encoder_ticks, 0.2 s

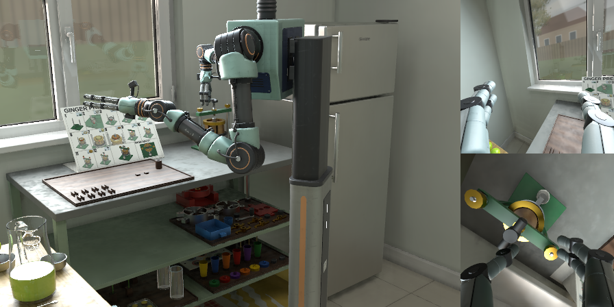R joints 51 40 49 25 -106 -127, 557 -592 243, 0 0 -100, -19 98 0, 60, tips 0 -38 145, 12 40 147, -12 39 147. L joints -14 8 132 -4 -23 91, 549 251 373, 100 -2 8, -1 -98 -18, 126, tips 0 75 145, 12 -74 147, -12 -74 147. Torso joints 852. Base. Camera -516 1692 650, 37 -89 -26, -92 -38 -1
2630,2503,2602,2332,848,600,60,0,-38,145,12,40,147,-12,39,147,1883,2141,3550,2008,1791,3082,126,0,75,145,12,-74,147,-12,-74,147,852,0,0,2048

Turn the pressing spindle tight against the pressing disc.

2622,2533,2592,2349,859,578,62,0,-40,145,12,40,147,-12,40,147,1882,2140,3553,2008,1791,3081,126,0,75,145,12,-74,147,-12,-74,147,852,0,0,2048
